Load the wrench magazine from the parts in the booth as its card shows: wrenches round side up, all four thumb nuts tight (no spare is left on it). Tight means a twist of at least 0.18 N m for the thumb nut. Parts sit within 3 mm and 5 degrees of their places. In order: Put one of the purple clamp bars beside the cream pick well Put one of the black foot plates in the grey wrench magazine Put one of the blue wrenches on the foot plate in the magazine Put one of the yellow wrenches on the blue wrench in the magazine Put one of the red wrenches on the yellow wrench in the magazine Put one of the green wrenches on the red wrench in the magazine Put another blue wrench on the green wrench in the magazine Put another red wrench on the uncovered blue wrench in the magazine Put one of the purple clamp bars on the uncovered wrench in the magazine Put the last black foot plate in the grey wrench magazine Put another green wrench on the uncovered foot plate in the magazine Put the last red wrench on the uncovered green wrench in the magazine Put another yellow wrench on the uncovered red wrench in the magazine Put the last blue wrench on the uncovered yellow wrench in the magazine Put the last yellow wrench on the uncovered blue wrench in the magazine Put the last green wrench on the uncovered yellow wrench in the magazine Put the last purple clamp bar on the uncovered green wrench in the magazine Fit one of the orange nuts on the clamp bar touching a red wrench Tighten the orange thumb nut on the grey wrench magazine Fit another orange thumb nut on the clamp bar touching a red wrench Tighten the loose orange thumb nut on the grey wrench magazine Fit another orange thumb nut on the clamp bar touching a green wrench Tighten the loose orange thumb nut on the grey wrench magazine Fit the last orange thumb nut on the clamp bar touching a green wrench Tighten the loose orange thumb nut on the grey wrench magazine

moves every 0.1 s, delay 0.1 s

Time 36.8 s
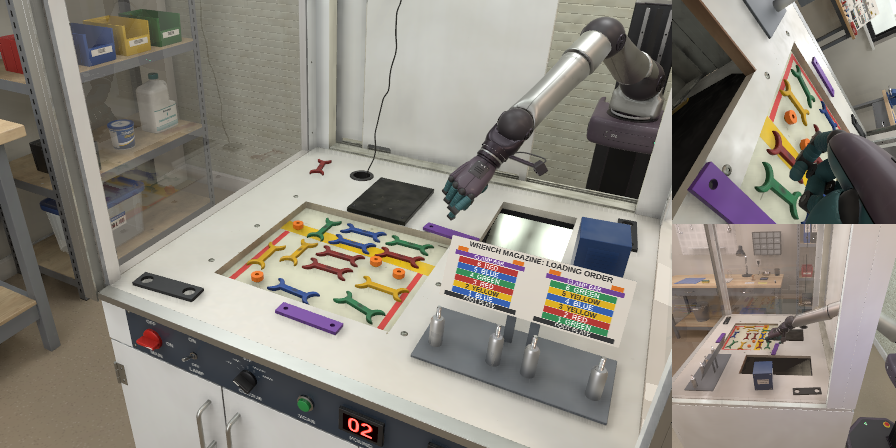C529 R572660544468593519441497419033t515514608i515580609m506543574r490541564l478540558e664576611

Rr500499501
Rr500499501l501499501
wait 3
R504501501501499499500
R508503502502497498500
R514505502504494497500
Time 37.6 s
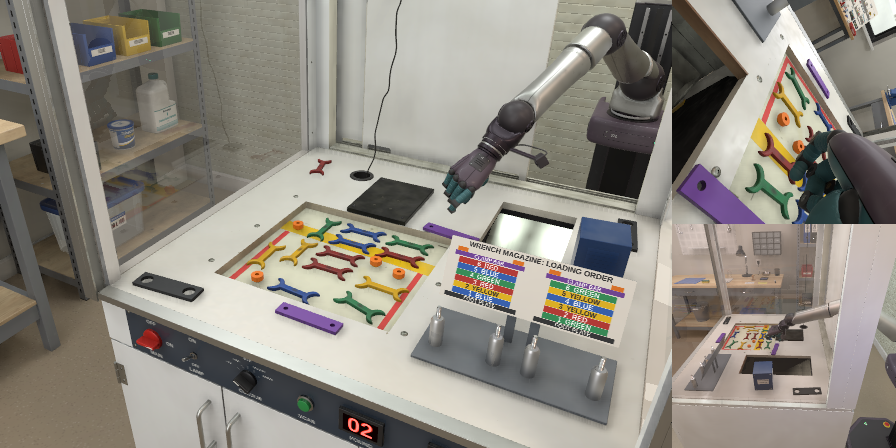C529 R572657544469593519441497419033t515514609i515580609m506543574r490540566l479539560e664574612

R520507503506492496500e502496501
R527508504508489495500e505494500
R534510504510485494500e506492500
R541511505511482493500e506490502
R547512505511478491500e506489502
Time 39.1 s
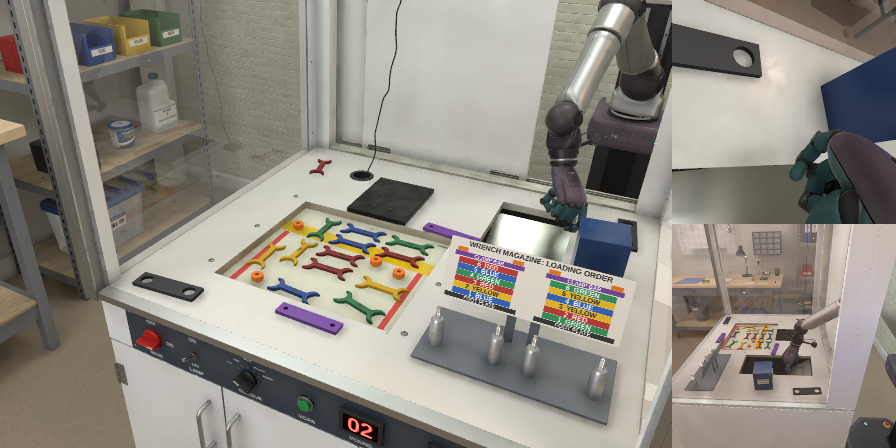C529 R635667547477596518545527415033t515514609i515580609m506543574r490540566l479539560e674558617

R562491502490469490500e509489506
R557490503489472491500e508490506
R551489502489475492500e507491505
R545489502489479494500e507492504
R538490502489482495500e506493504
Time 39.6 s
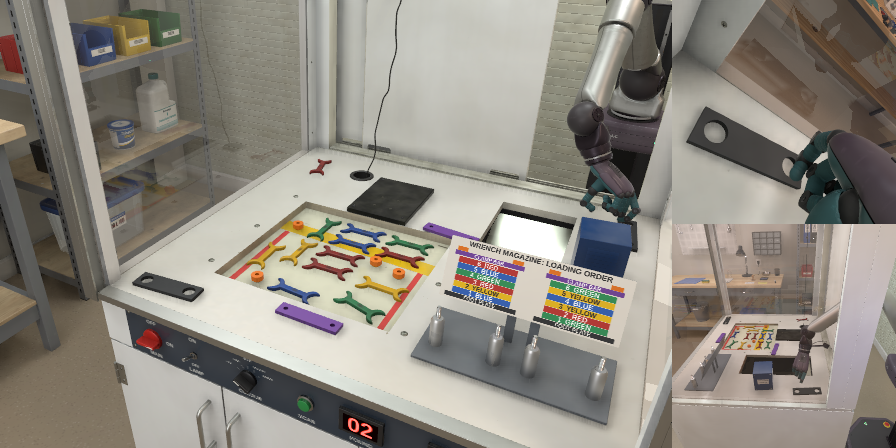C529 R662664547487599495581508441033t515514609i515580609m506543574r490540566l479539560e678552620

R530492502491486496500e505495503
R522493502493490496500e503497502
R515495501495493497500
hold
hold
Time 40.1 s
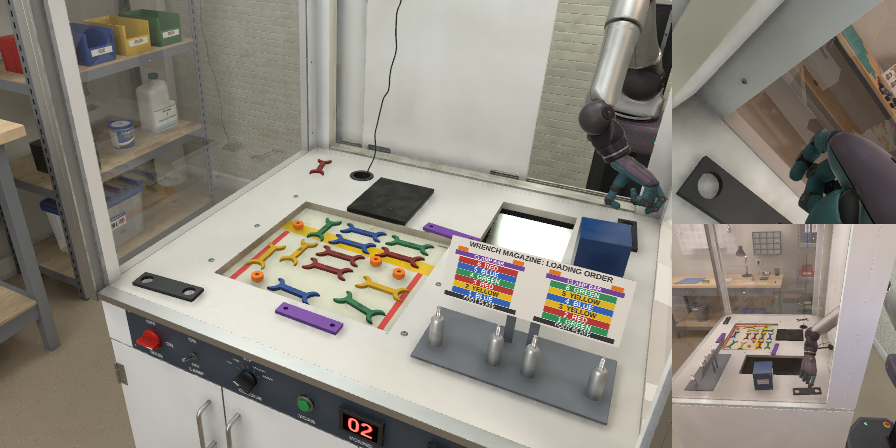C529 R675660547495598480591496459033t515514609i515580609m506543574r490540566l479539560e681550621

hold
R500505502
R500512502
R500522501
R500528500
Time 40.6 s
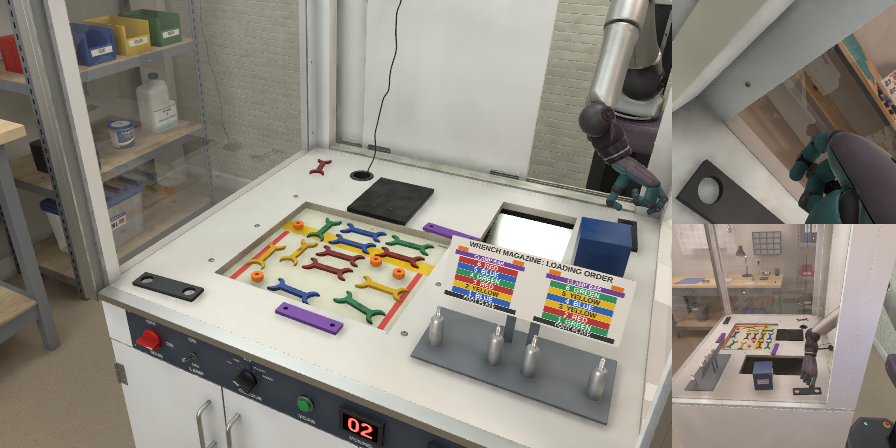C529 R675662547496598479592495460033t515514609i515580609m506543574r490540566l479539560e680551621

R501531500
R501530501
R501525502
R500519502
R500511502
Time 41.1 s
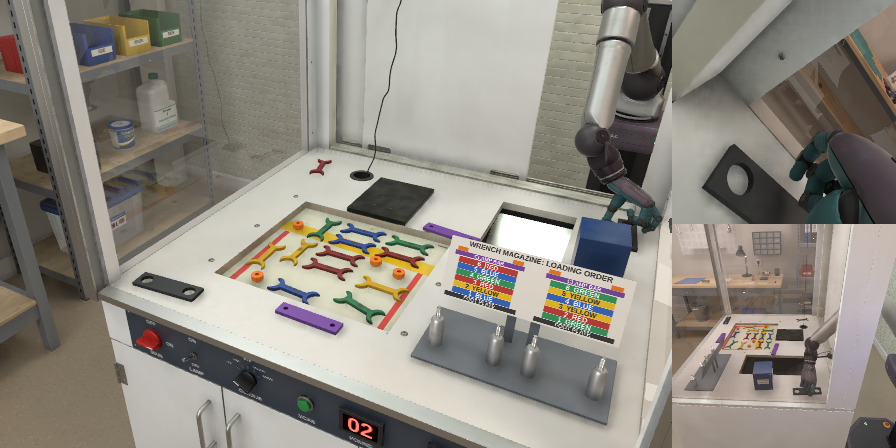C529 R676675547496598479592495460033t515514609i515580609m506543574r490540566l479539560e674558617

hold
hold
hold
Rt502505499i501495498
R500504500500501499500
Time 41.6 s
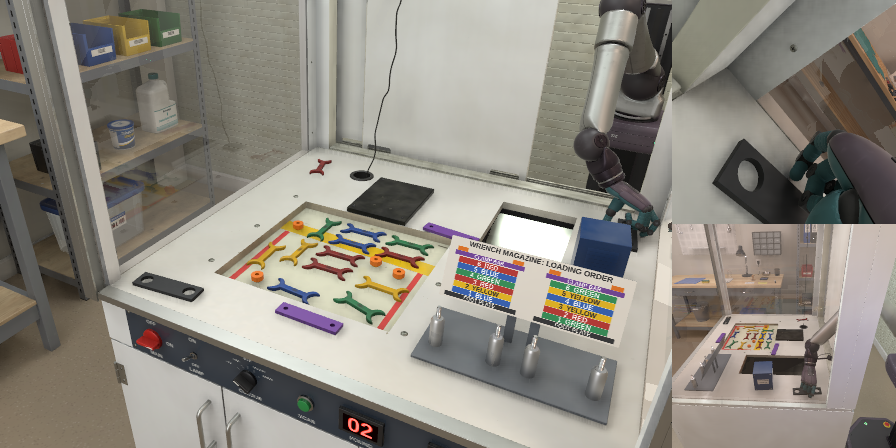C529 R675676547495598479592496460031t515515607i515579609m506543574r490540566l479539560e673559616

R501503500500500499500
Rt502505500i501495500
hold
R502501501t501501500i499500500
R502499501t501503500i500498499m500500499r500500499l500500499
R501496501t501507499i501494498m500500497r500500497l500500497
R501491501t501509499i501491497l501500497e505495501
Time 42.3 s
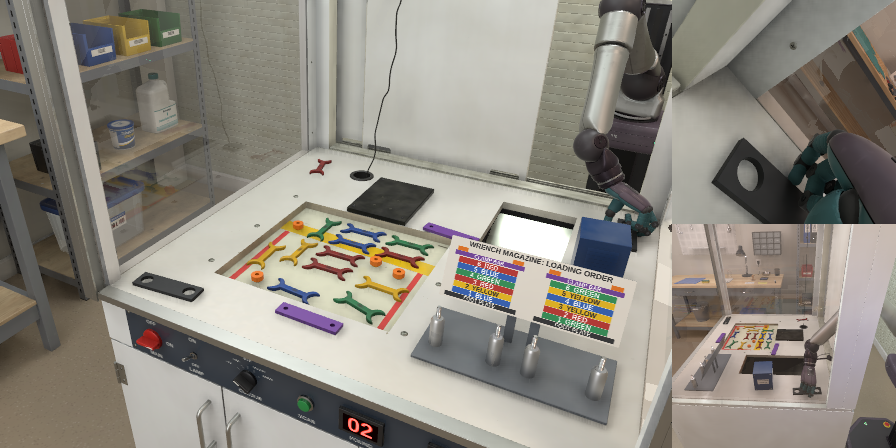C529 R675677547495598480592496460024t516519606i516574607m506543574r490540566l479539560e673559616

R500486501m500500497r500500497e508491503
R501478501t500506498i501494498m500500497r500500497l501501497
R502471501t500504499i500496499m500500497
R501466501m500500497r500500497l500500498
R501466502m500500497r500501497l500500498
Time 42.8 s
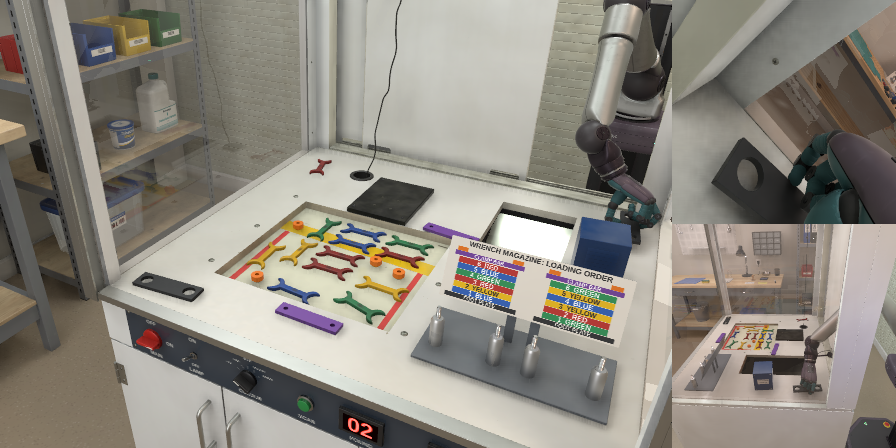C529 R676670546496598479592495460023t516520606i517573607m506543569r490540561l479540555e677555618

R500475501m500500497
R500487501
Rm500501498r500501499l500501499
hold
hold
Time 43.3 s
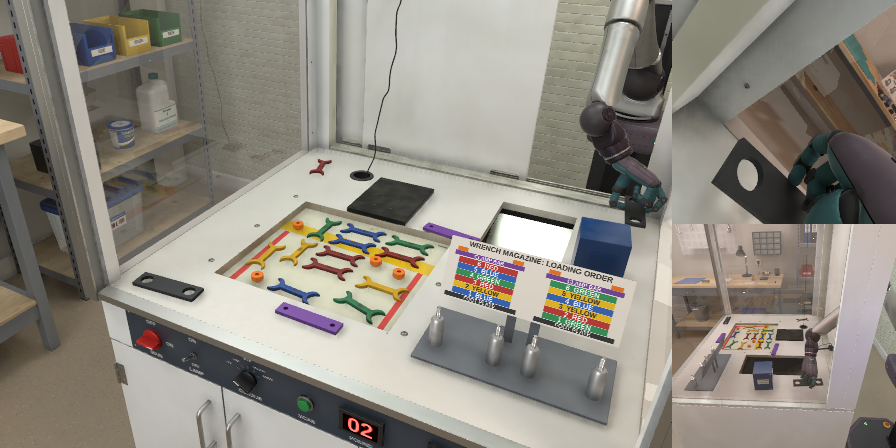C529 R676661547496598480592495460023t516520607i517573607m506544565r490541558l479540553e680550621

R500499502500501500500m500500499r499501499l500501499
R498498504500503501500
R495497509501508501500
R491495517502513501500
R487493525504520501500e506483523
R483490532505528501500e509479531
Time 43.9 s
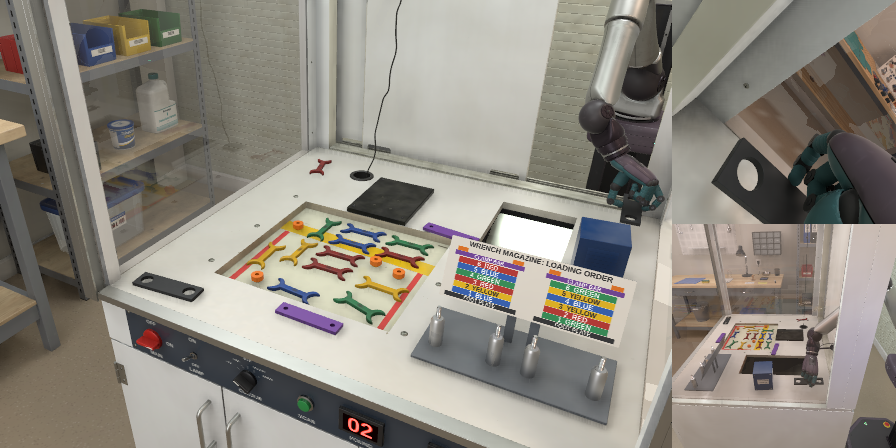C529 R674660549493598481588497453024t516520607i517573607m506544564r490542557l478541552e681548624

R481487539507535501500i501495499e515475536
R479484545508542500500t500505498r500501499e523473539
R479482548509546499500t500506498i501493498m500501499e530473538
R480482548508547498500t500507498e534476535
R483483545507545497500t500508498i501491498e536479529
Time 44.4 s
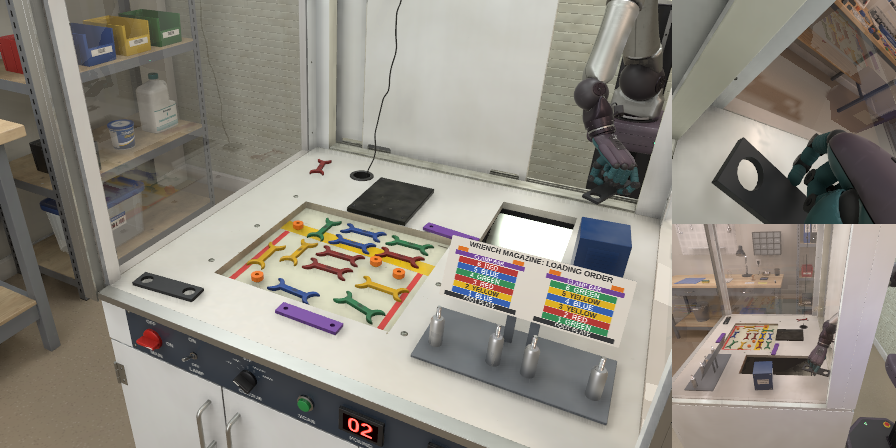C529 R665654569487599499545505411024t516520606i517573607m506545563r490543556l478541551e692535642

R486484540506542497500t501509497i502491497e535484524
R489485536506538496500e532487519
R491487531505534496500e529490515
R492488527504530496500e525493513
R494490523503527497500e521495511
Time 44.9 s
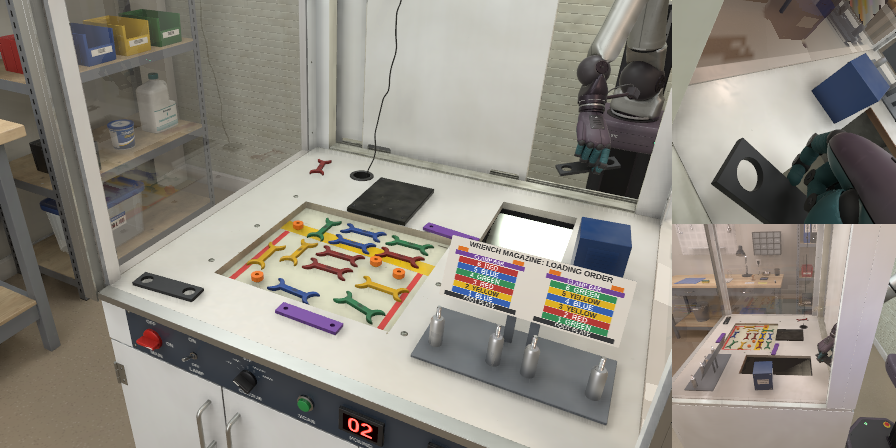C529 R660648584496599512493512401024t516521606i517573608m506545563r490543556l478541551e703530649

R495491521503523497500
R496493518502520497500
R497494514501516497500
R497495511501513498500
R498496508501509499500t500507498i500492498l500500499
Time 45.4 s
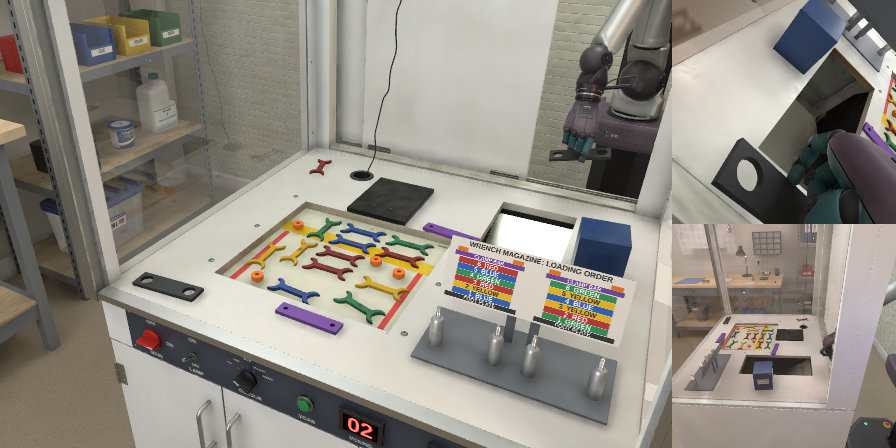C529 R658645593506599515459516410024t516521606i518573608m506545563r490543556l478541551e711528654

R499498505t500504499i500496499
R500499503t500503499
R500499502500501500500l501500500
R500499501m500500501l501500501
hold
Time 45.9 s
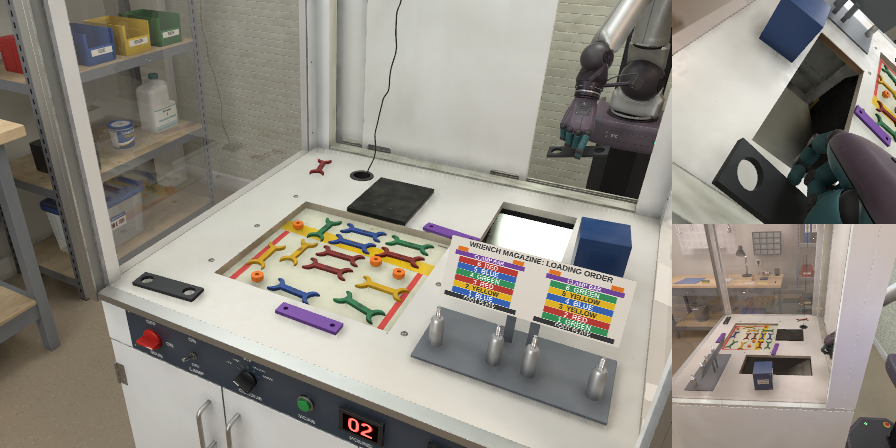C529 R658644595508599515453517413024t516520606i517573608m506545563r490543556l478541551e712528654

hold
hold
B495497505
B486489517
B474479531
B465471543
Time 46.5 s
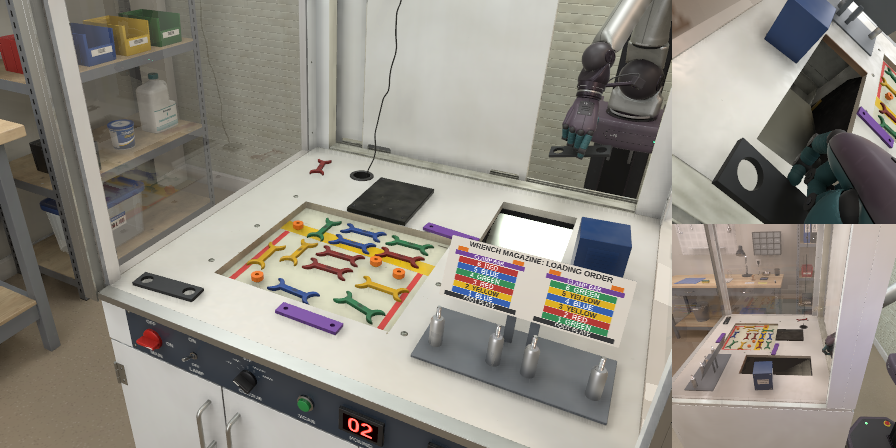C529 R660644596507598516456518412024t516520606i517573608m506545564r490543556l478541551e713528657

B459466550
B457464553
B459466551
B464471544
B473479533
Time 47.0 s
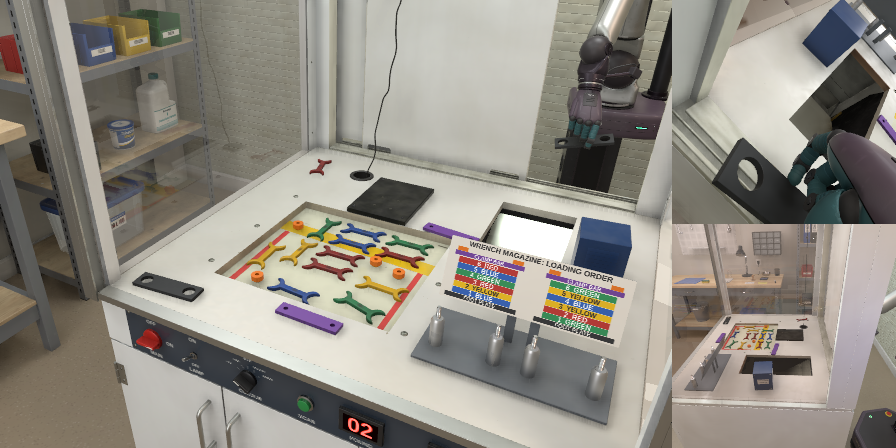C529 R669644614504599517473517405024t516520606i517573608m506545564r490543556l478541551e710528681

B485488519
B495496508
B498497507
B494494516
B488490526
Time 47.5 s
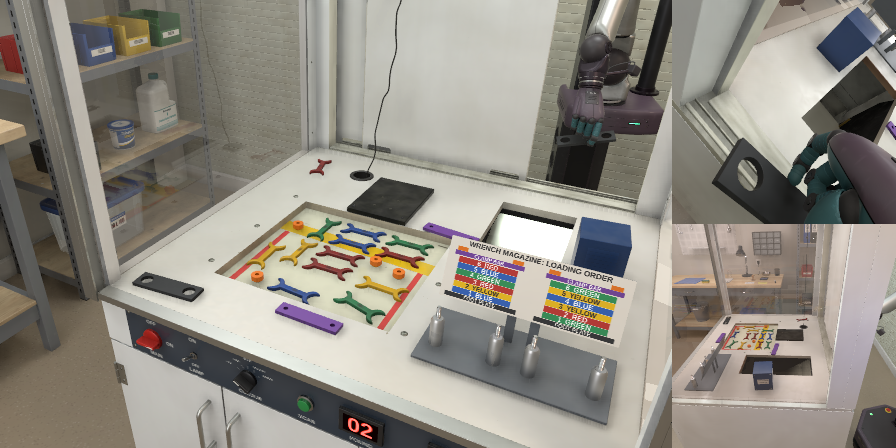C529 R672644617503598517479517404024t516520606i517573608m506545564r490543556l478541551e708528690

B484486535
B481482544
R499500501 B478479552
B475476559
B472474565
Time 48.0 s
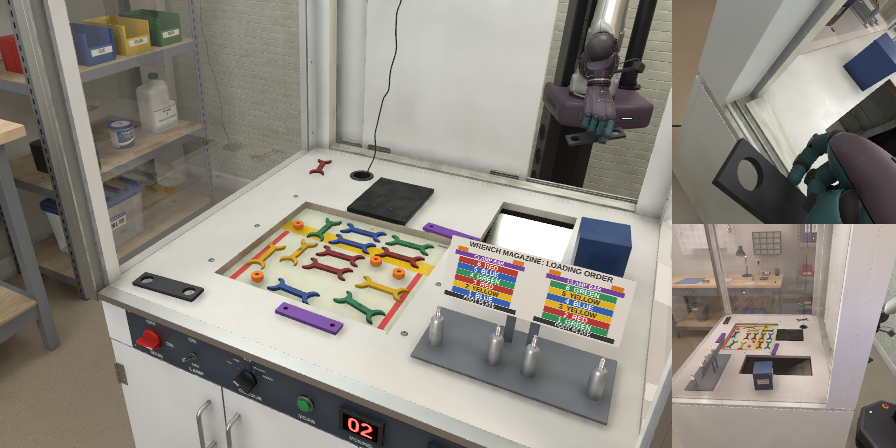C529 R681644623500598517495517402024t516520606i517573608m506545564r490543556l478541551e705528699

B470472570
B469470574
B468468577
B468467580
B467467581
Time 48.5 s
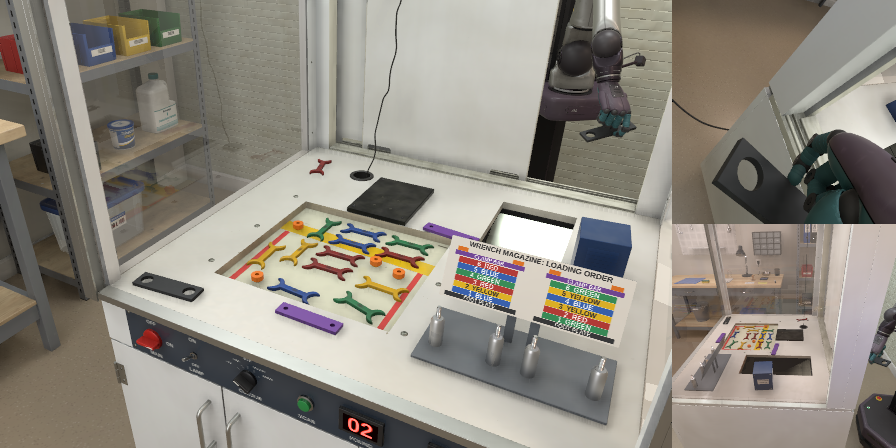C529 R694644636496598517522517404024t516520606i517573608m506545564r490543556l478541551e697528715

B467467580
B467467579
B468468577
B470470573
B472473568
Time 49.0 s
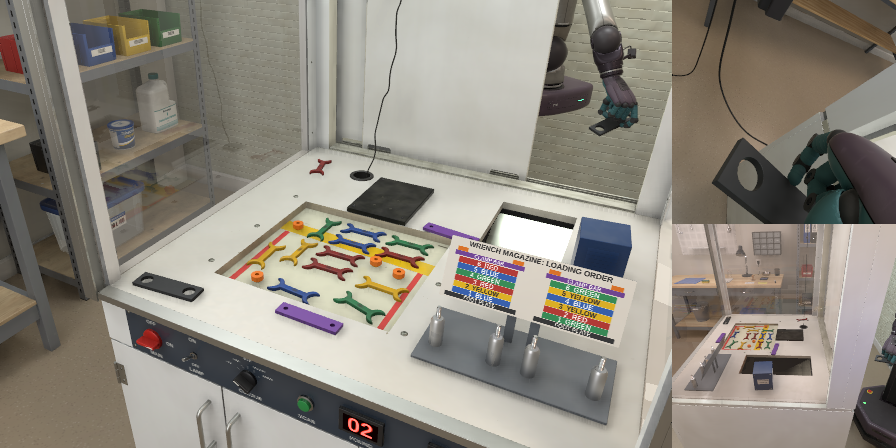C529 R704644653491599515550517415024t516520606i517573608m506545564r490543556l478541551e683528729

B474475563
B476477557
B479480549
B482484541
B486487533
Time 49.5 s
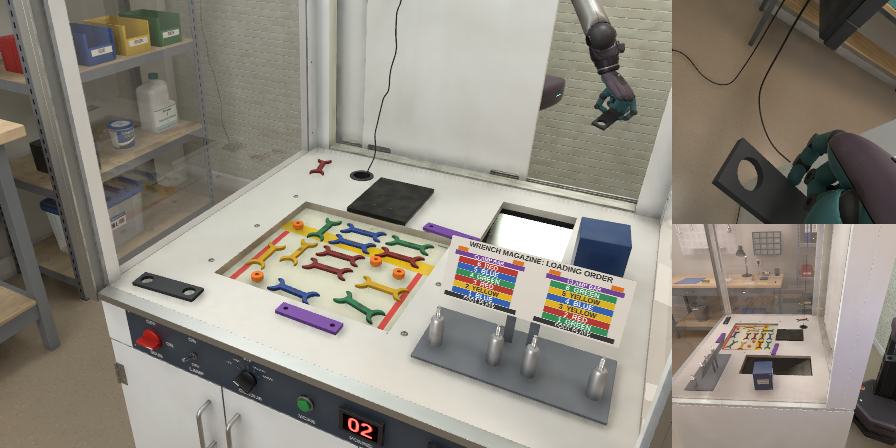C529 R707644666488599512567517428024t516520606i517573608m506545564r490543556l478541551e670528736

B490491524
B494495514
B497498505
B495499502
B488498505
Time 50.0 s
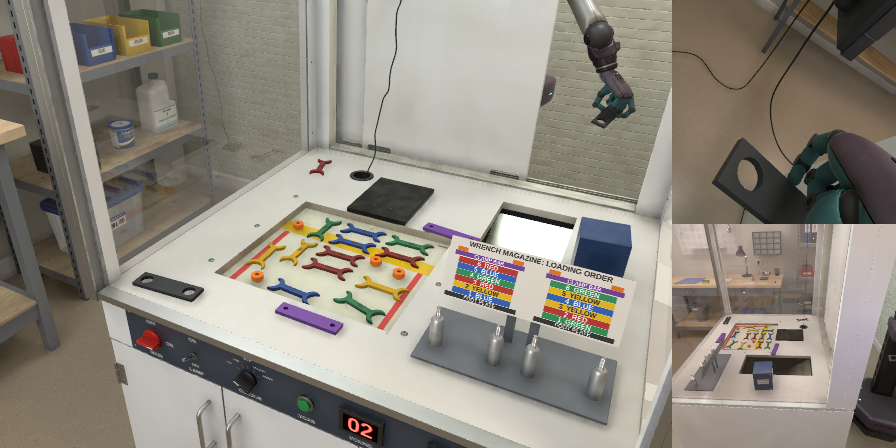C529 R708644670487599512571517432024t516520606i517573608m506545564r490543556l478541551e665528738

B479496509
B470495512
B462493515
B456492519
B450490521
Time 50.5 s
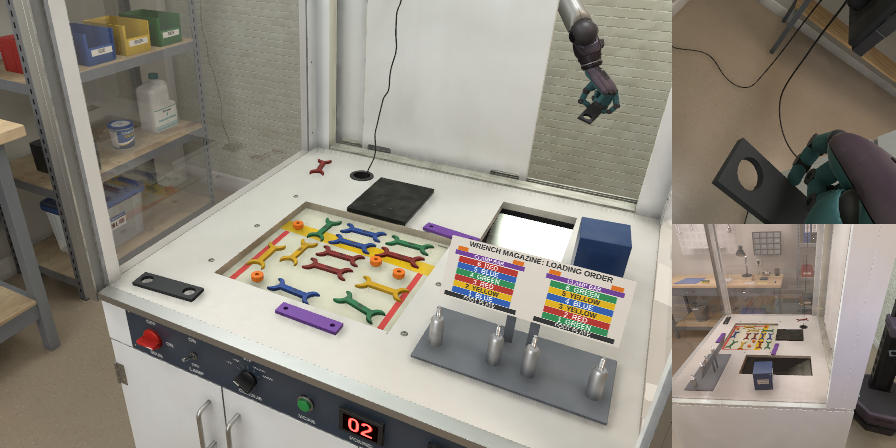C529 R699644681487598511574517435024t516520606i517573608m506545564r490543556l478541551e654528746

B444489523
B440488525
B436488527
B434487528
B432487528
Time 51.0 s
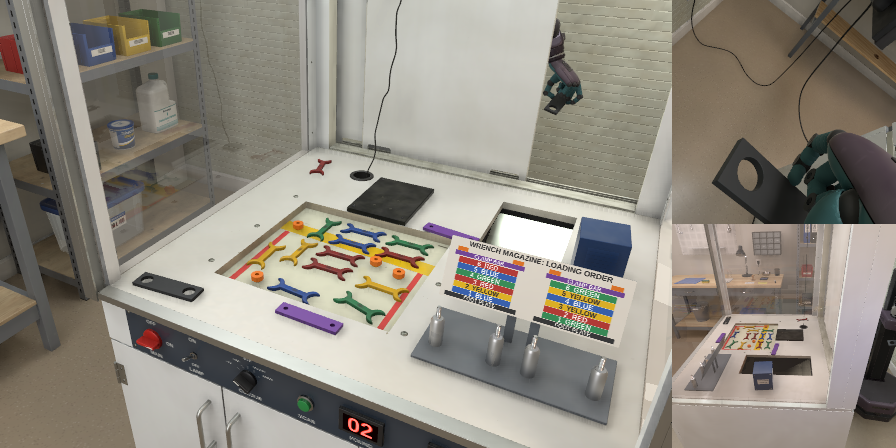C529 R678644703486598510580517443024t516520606i517573608m506545564r490543556l478541551e629528763

B431487529
B432487529
B434487528
B437488526
B440488525
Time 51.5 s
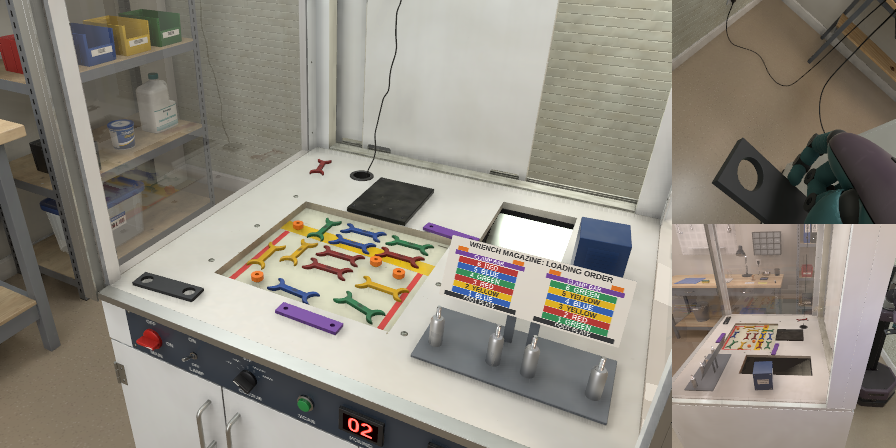C529 R652644726485599508586517452024t516520606i517573608m506545564r490543556l478541551e596528781

B444489523
B450491521
B457492518
B464493515
B471495512
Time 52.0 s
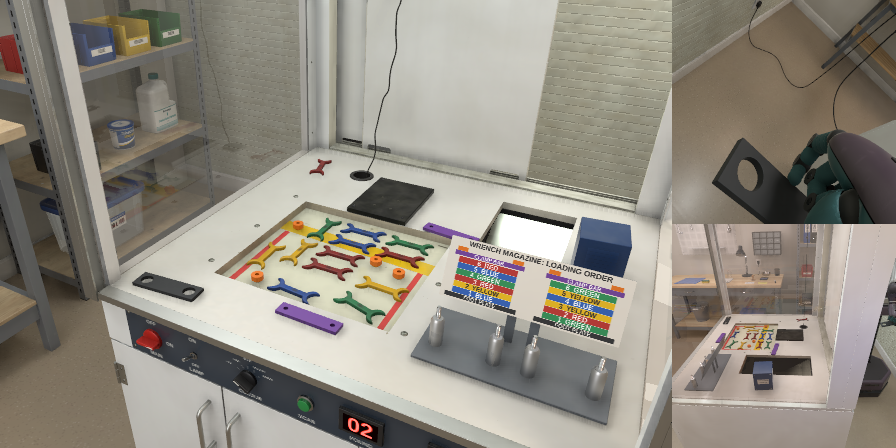C529 R630644742484599507589517459024t516520606i517573608m506545564r490543556l478541551e569528792

B478496509
B487498506
B495499503
B496499504
B490498510
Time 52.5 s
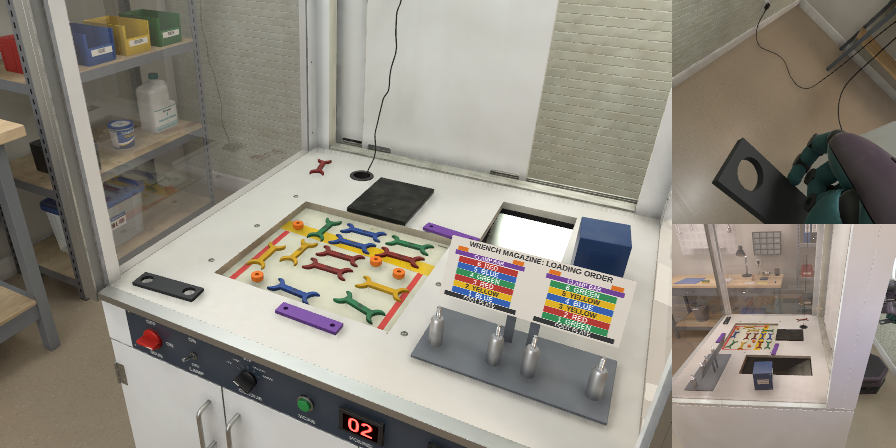C529 R624644746484599506590517461024t516520606i517573608m506545564r490543556l478541551e560528795

B482496518
B474494525
B468492532
B462490538
B456488544
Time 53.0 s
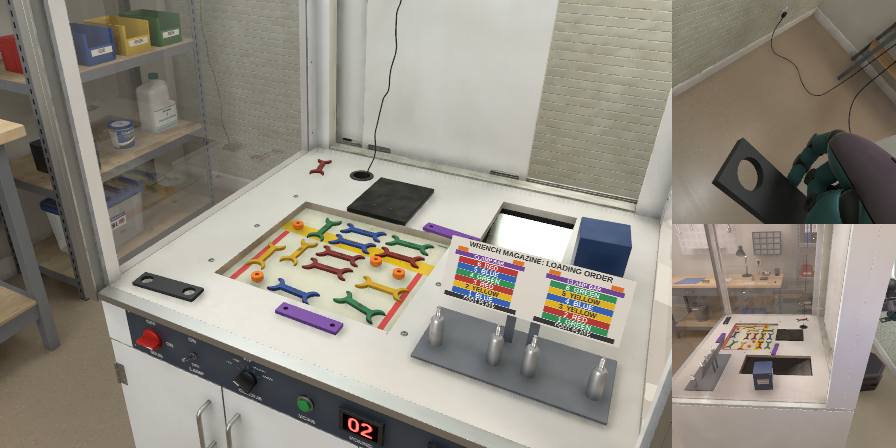C529 R615644758483598505594517471024t516520606i517573608m506545564r490543556l478541551e546528800

B451487549
B447485555
B442484559
B438483562
B436482565
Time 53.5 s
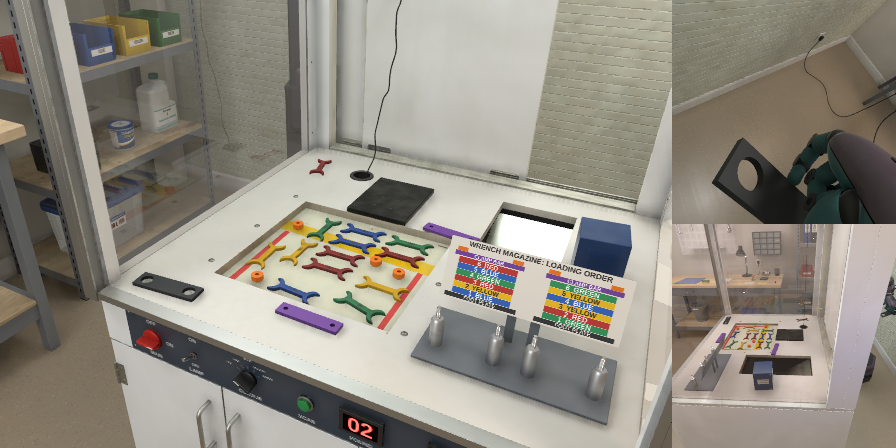C529 R596644776483598502598517489024t516520606i517573608m506545564r490543556l478541551e523528804

B434481568
B432480570
B431480570
B431480570
B432480569
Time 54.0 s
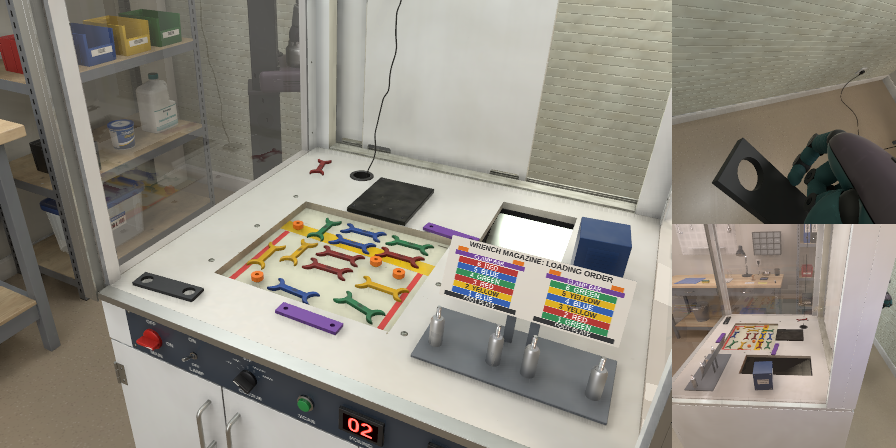C529 R561644796483598496597517517024t516520606i517573608m506545564r490543556l478541551e480528802

B434480568
B436481566
B438483563
B441484559
B446485555
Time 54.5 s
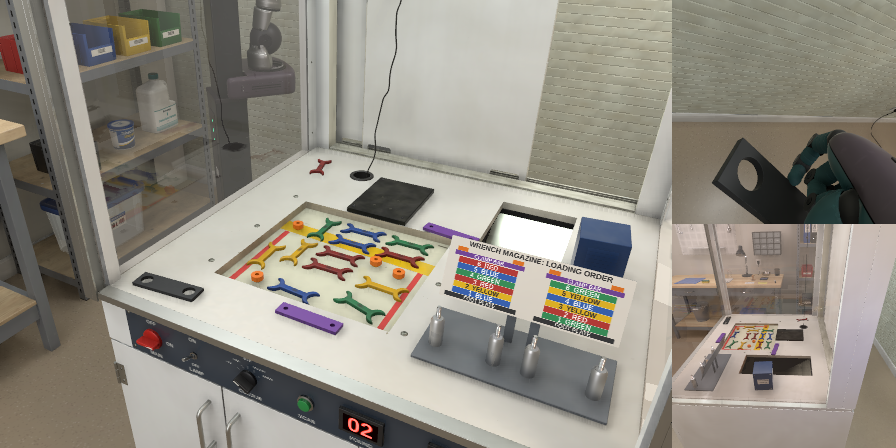C529 R527644805485599493590517540024t516520606i517573608m506545564r490543556l478541551e447528791

B451486551
B456488545
B461490539
B467492533
B474494527
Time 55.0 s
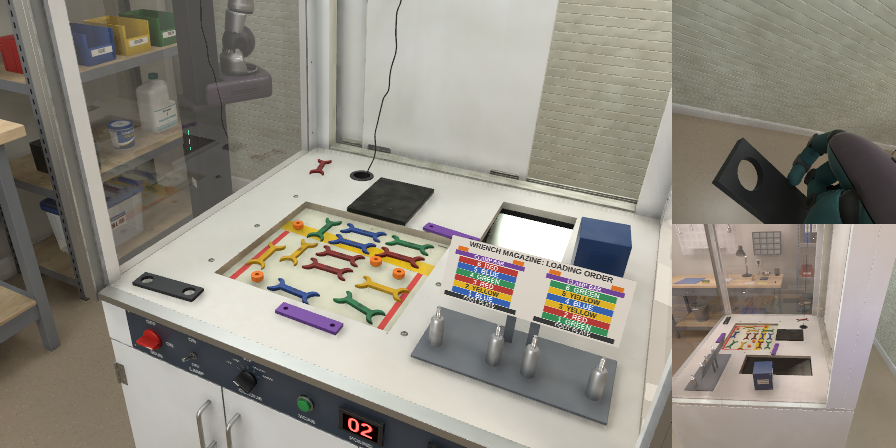C529 R506644806486599490583517554024t516520606i517573608m506545564r490543556l478541551e431528781

B481496520
B488497512
hold
B497499501
B493498501
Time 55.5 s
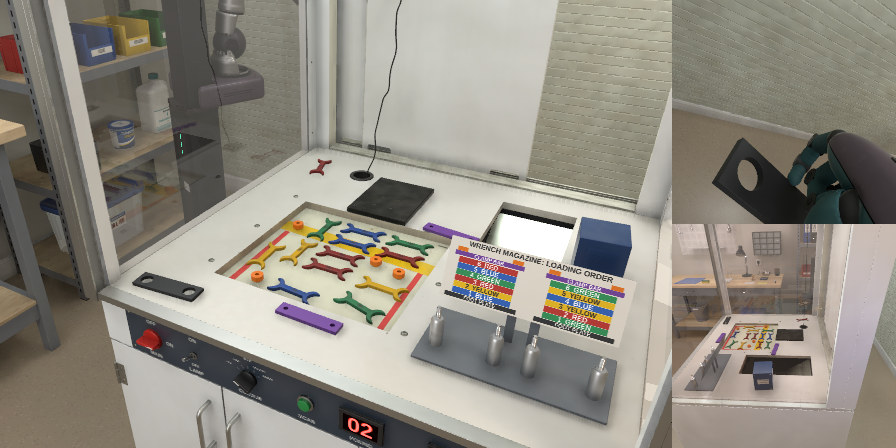C529 R498644806486599490580517558024t516520606i517573608m506545564r490543556l478541551e423528775

B487496502
B481495503
B475493504
B470491505
B465490506
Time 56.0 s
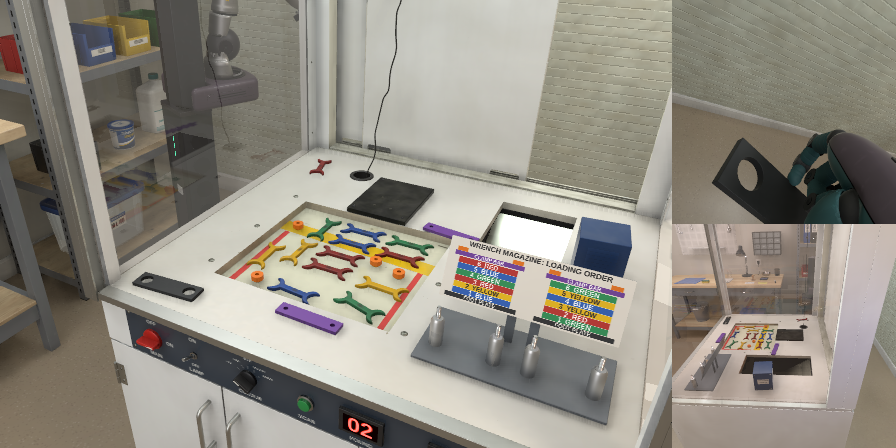C529 R492644799486598489579517559024t516520606i517573608m506545564r490543556l478541551e418528769

B460489507
B455487507
B451486508
B448485509
B444484509
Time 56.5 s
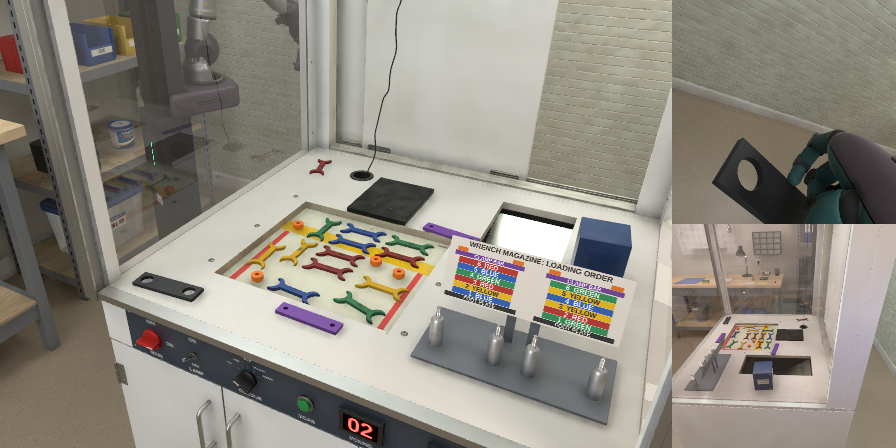C529 R476644782487598489577517561024t516520606i517573608m506545564r490543556l478541551e403528751

B441482509
B438481510
B435481511
B433481511
B432480511
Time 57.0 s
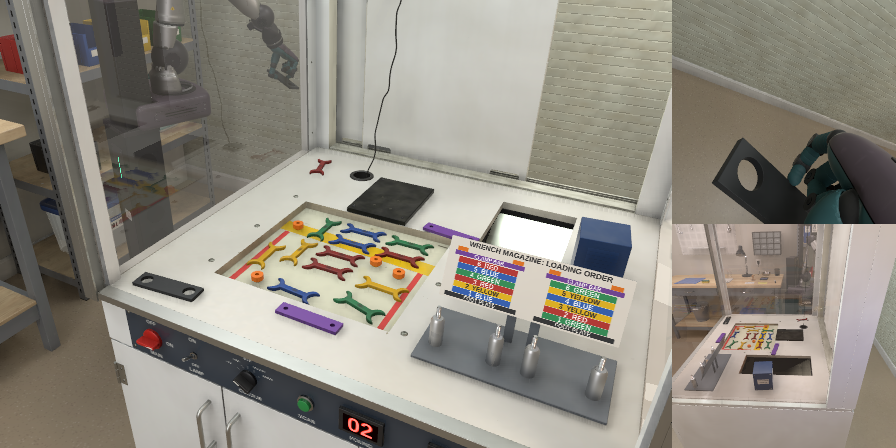C529 R454644757487598489575517564024t516520606i517573608m506545564r490543556l478541551e383528724

B431479512
B430479512
B429479512
B429479511
B430480511
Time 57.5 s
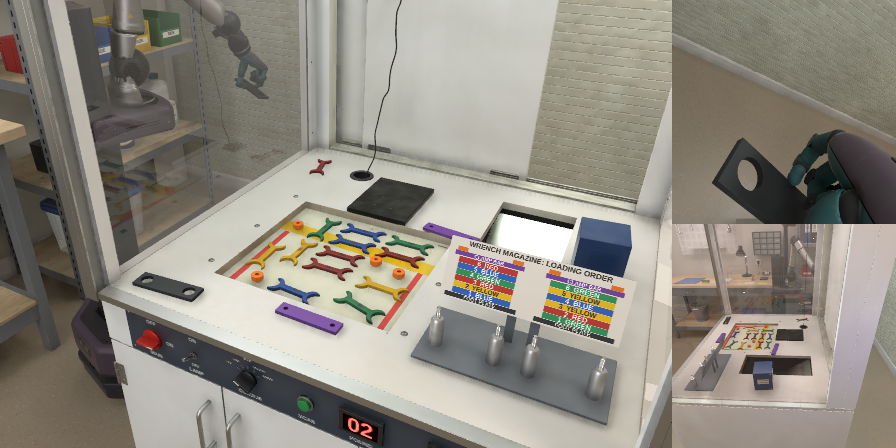C529 R430644727488598488572517567024t516520606i517573608m506545564r490543556l478541551e361528691

B432480511
B434480511
B436481511
B438482510
B441483510
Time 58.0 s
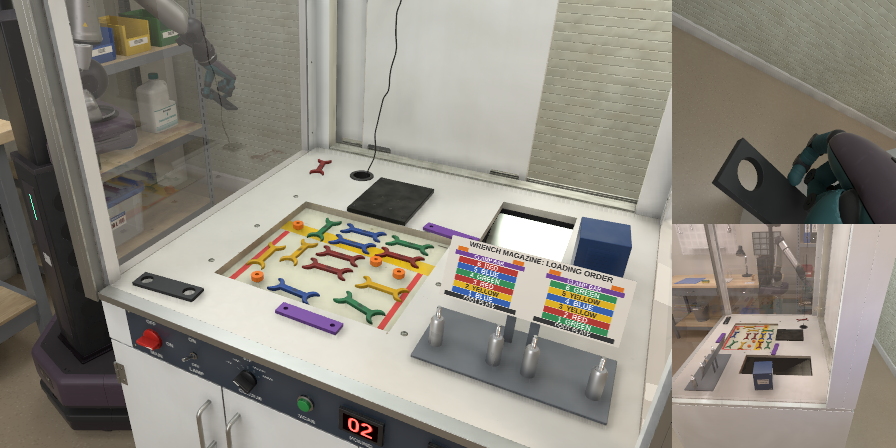C529 R408644698488599488569517570024t516520606i517573608m506545564r490543556l478541551e341528659

B444484509
B448485509
B452486508
B457487507
B461489506
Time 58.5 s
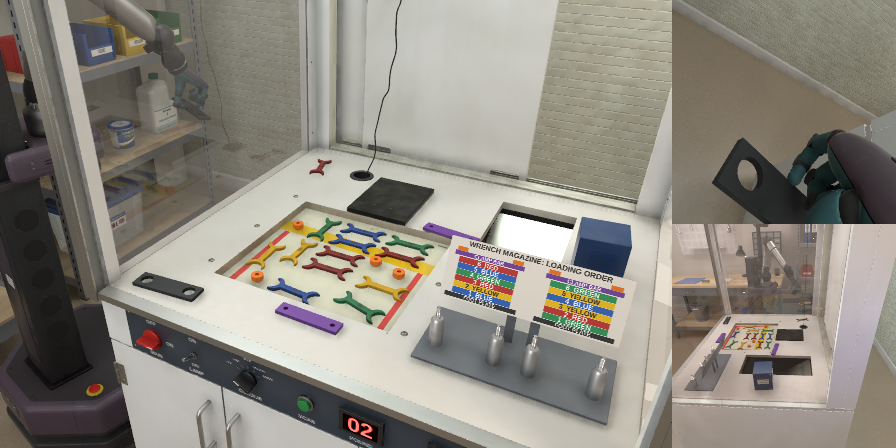C529 R392644674489599487567517572024t516520606i517573608m506545564r490543556l478541551e326528632

B466490506
B471491505
B476493504
B482495503
B488497502
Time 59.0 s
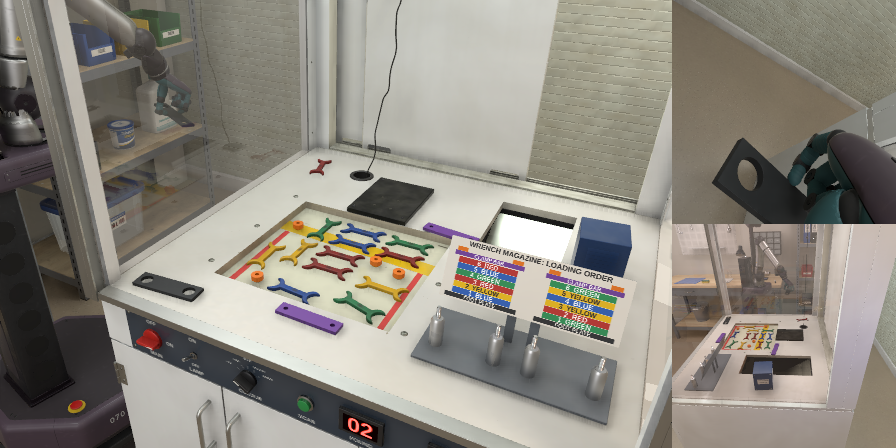C529 R384644660489599487565517574024t516520606i517573608m506545564r490543556l478541551e317528616

B493498501
B497499501
B496498501
B490496502
B484494504
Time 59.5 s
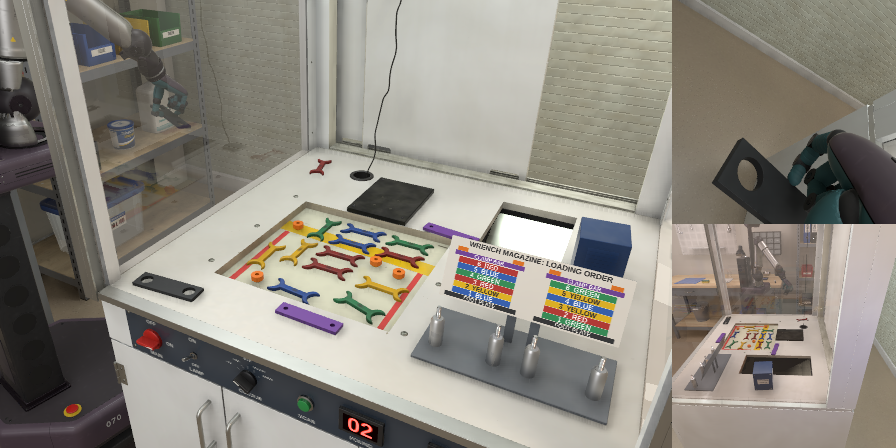C529 R382644658489598487565517574024t516520606i517573608m506545564r490543556l478541551e315528612

B478492506
B473490508
B468488509
B463486510
B458484511
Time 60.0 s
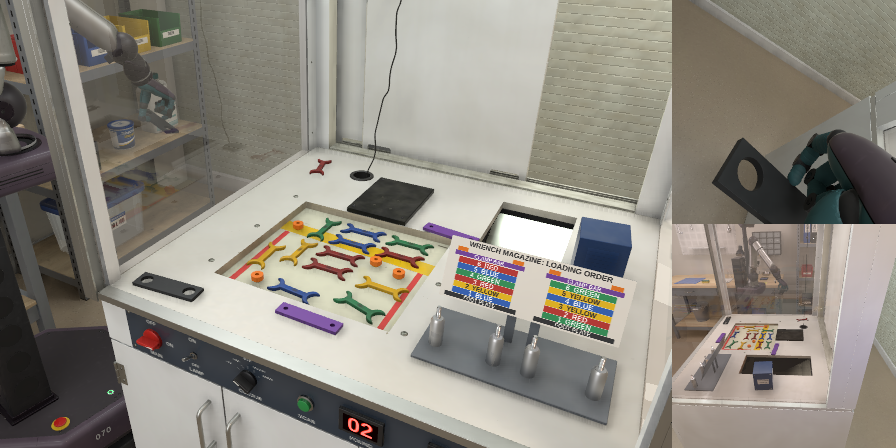C529 R374644644489598486563517576024t516520606i517573608m506545564r490543556l478541551e308528596

B454482513
B451480514
B447479514
B443478515
B440477517
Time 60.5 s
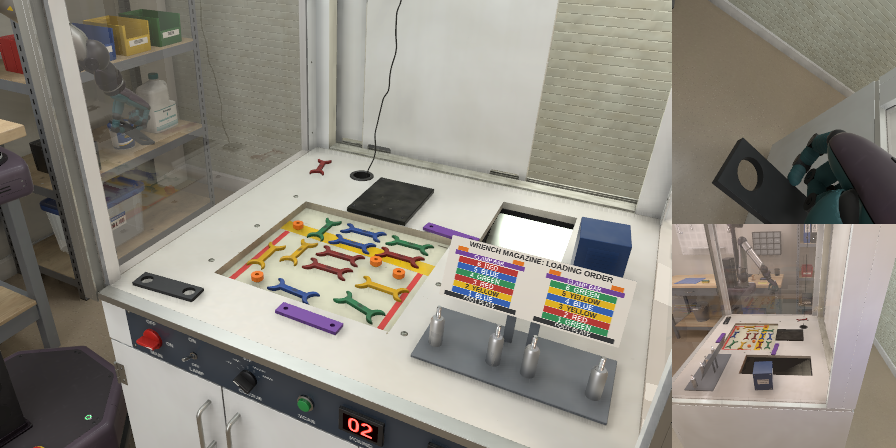C529 R363644623490598486559517579024t516520606i517573608m506545564r490543556l478541551e301528575

B438476518
B436475518
B434474518
B433473518
B432473518
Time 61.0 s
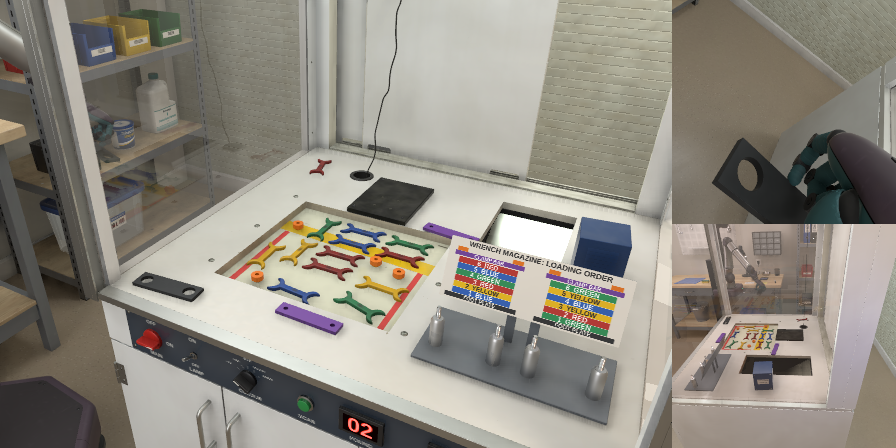C529 R348644592491598485554517583024t516520606i517573608m506545564r490543556l478541551e290528540

B432473519
B432474519
B433474519
B434474518
B435474518
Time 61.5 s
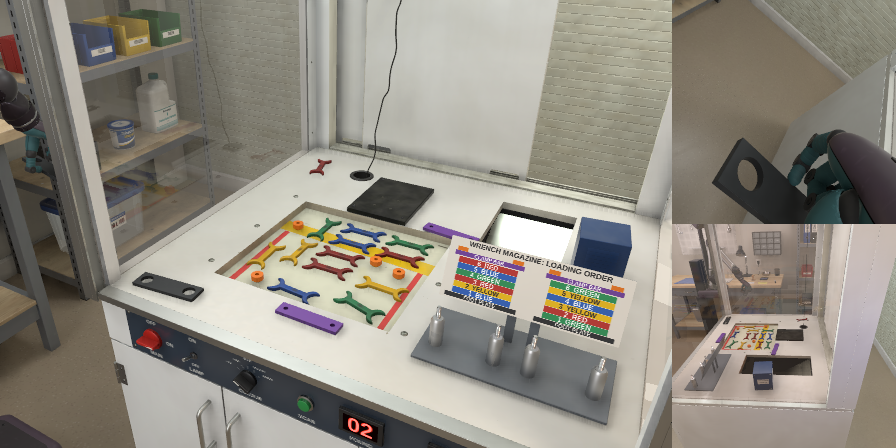C529 R335644558492599485548517586024t516520606i517573608m506545564r490543556l478541551e281528502

B437475517
B440477516
B443478516
B446479515
B450480514
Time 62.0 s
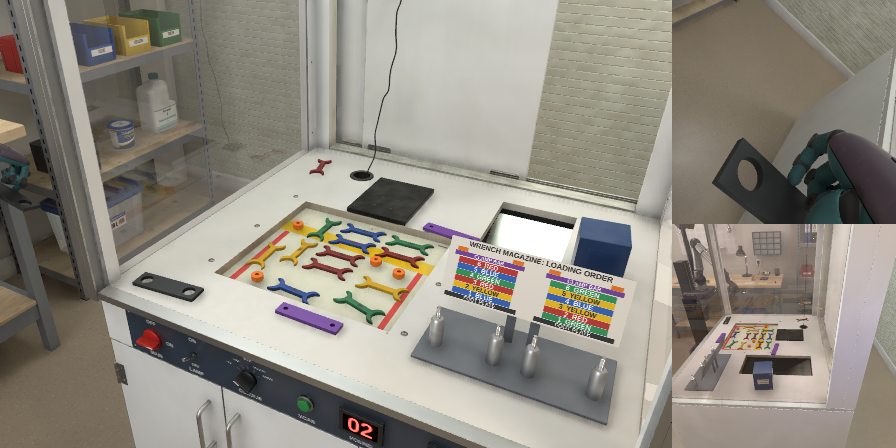C529 R326644527493599484542517589024t516520606i517573608m506545564r490543556l478541551e275528467

B454482513
B458484512
B462486510
B467487509
B472489507
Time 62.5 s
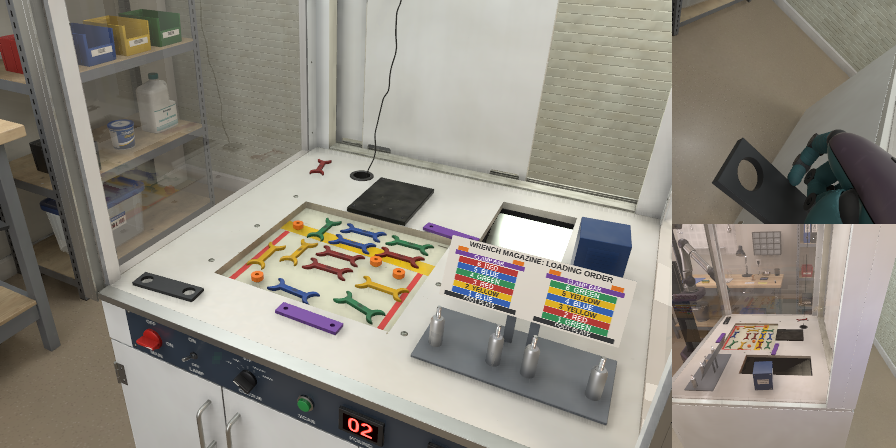C529 R320644504494599484538517591024t516520606i517573608m506545564r490543556l478541551e272528441

B478492506
B484494505
B489496503
B494498501
hold
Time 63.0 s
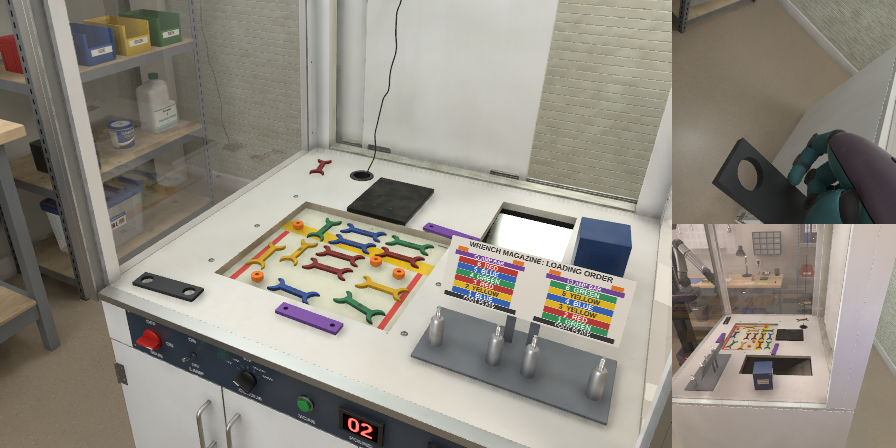C529 R319644495494599484536517592024t516520606i517573608m506545564r490543556l478541551e271528430

hold
hold
hold
hold
B499496498
B495486494
